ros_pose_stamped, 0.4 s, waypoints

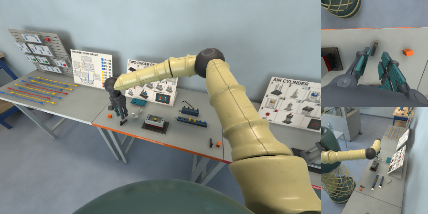R 707 187 82, 0 1 -100, 66 75 0, 32. Base. Head -6 45. Camera 131 -9 706, 70 -7 -71, -11 -99 0
pose: {position: {x: 0.7069, y: 0.1868, z: 0.0816}, orientation: {x: -0.352, y: -0.936, z: -0.002, w: 0.002}}
gripper: {position: 0.0323}
base: {forward: 0.0000, left: 0.0000, turn_left: 0.000}
head: {pan: -0.106, tilt: 0.790}

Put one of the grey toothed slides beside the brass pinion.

pose: {position: {x: 0.7034, y: 0.1880, z: 0.0718}, orientation: {x: -0.352, y: -0.936, z: -0.002, w: 0.001}}
gripper: {position: 0.0244}
base: {forward: 0.0001, left: 0.0000, turn_left: 0.000}
